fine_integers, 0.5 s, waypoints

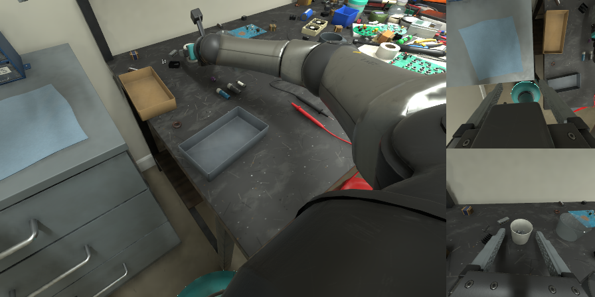R 678 -368 44, 88 -22 -42, -24 -97 0, 68. L 462 21 303, 0 0 -100, 0 -100 0, 80. Camera 71 -45 375, 50 -37 -78, -59 -80 0
67818,-36836,4364,25261,-3072,16128,6800,46228,2088,30281,-31414,-3,-8,8000

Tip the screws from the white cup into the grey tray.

71044,-37662,2477,25249,-3078,16147,6800,46222,2088,30279,-31416,-2,0,8000
